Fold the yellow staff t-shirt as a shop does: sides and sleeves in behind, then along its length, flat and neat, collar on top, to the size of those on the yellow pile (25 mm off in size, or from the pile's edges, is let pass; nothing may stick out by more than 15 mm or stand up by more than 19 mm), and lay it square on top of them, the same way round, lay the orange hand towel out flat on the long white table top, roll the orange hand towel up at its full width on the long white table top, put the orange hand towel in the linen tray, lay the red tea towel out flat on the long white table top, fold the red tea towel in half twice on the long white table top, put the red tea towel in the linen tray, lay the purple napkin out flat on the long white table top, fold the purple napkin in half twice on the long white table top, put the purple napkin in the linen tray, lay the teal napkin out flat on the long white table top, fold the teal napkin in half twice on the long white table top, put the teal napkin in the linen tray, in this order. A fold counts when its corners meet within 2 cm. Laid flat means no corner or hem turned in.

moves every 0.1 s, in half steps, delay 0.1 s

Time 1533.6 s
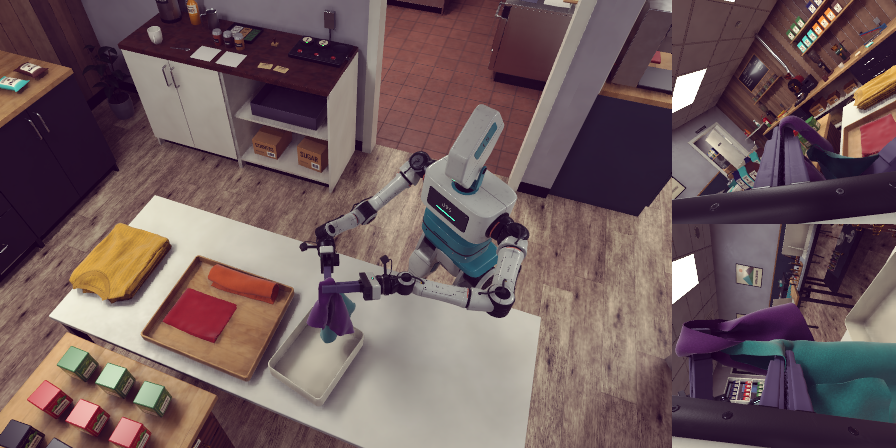C550 R496852454505514401498599514002e532876574 L491821446401494489487559580003e631827438

hold
hold
hold
R500500500504502486500 L500498502508500502500
R500500500506504472500 L500498502518502504500
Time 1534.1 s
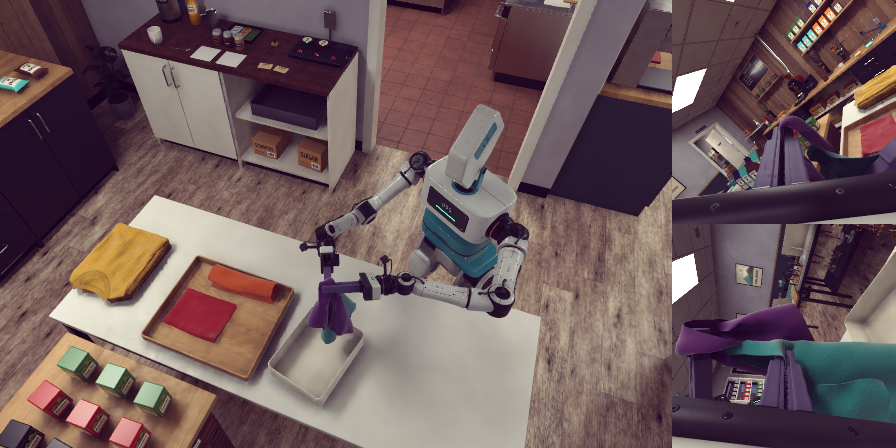C550 R496852454505515401503599515002e532876574 L491821446401494489487557581003e631827438

R502498498507506466500 L500500500522502504500
R500498496507506466500 L500498498520502506500
R500498498507506466500 L500498500520502506500
R500500500509506466500 L500498500520502506500
R500500500509506466500 L500498500520502504500
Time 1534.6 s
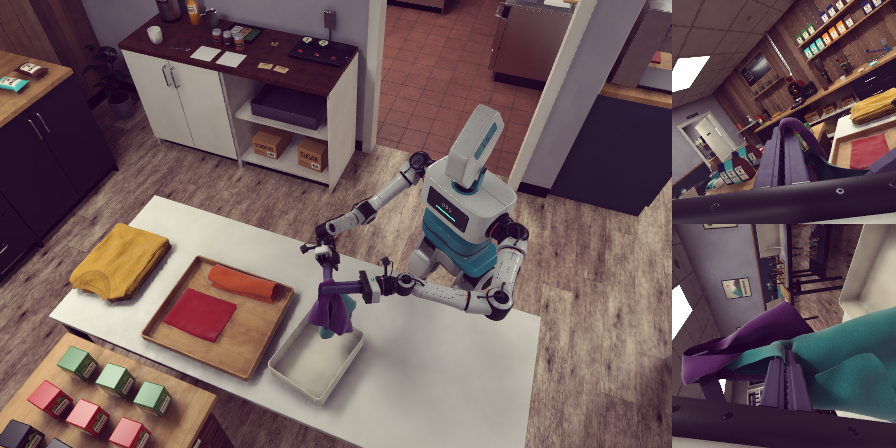C550 R496851453506519402534592520002e532874573 L491821446401492489487540591003e631832437

R500502498507506466500 L500496500520502506500
R500502498507506466500 L500496500522502506500
R500502498509506466500 L500496500522500506500
R502502500509504466500 L502496500520500506500
R502504500509506466500 L502496502520502506500
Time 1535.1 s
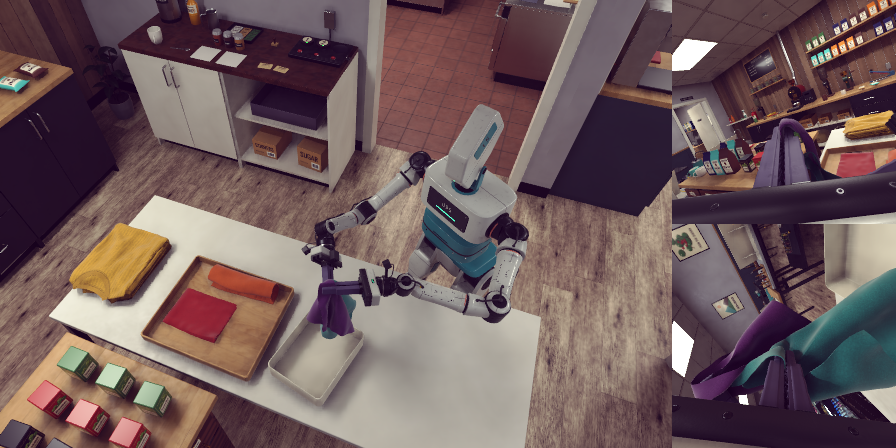C550 R496849453508523403562575523002e532871570 L491821446401491488487521597003e630837438

R502504498509508466500 L500496500520504506500
R500504498509508466500 L500496502520502506500
R500506498509508466500 L500496500522502506500
R500506498511510466500 L500494500522502506500
R500506498511510468500 L500494500520502506500
